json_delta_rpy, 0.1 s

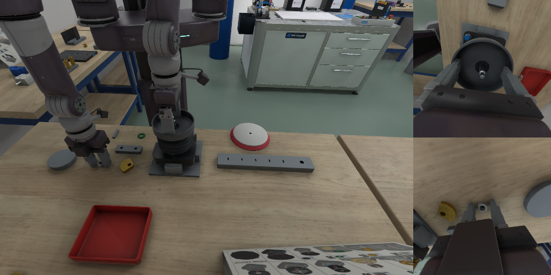R 375 -272 15, 0 0 -100, -34 -94 0, 36. L 410 -28 153, 0 0 -100, 94 -34 0, 92. Base. Camera 851 -71 499, -69 23 -68, 30 95 2

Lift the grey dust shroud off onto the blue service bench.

{"left": {"position": {"x": -0.1, "y": -0.1, "z": 1.0}, "grip": 1.00}}
